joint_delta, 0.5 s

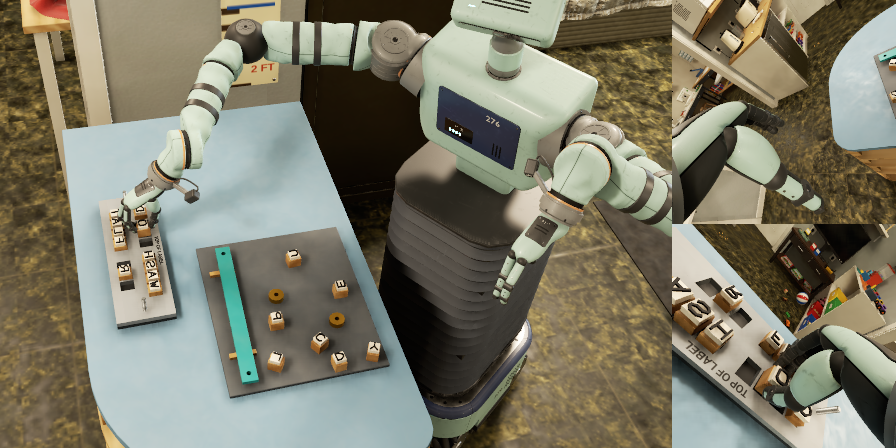R joints 76 74 -75 82 75 -69 93, 631 -433 46, 0 0 -100, 82 -57 0, 21, tips 12 22 104, 17 54 106, 3 55 105. L joints 88 89 -37 116 124 -112 87, 484 283 336, 0 0 -100, -100 0 0, 81, tips 13 10 103, 18 -89 104, 3 -90 105. Torso joints 184. Base. Camera 1359 541 1308, -57 -39 -72, -63 77 8

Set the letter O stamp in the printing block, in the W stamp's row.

R498499500498497503500486t502521493i500485495m501494497 B500500500
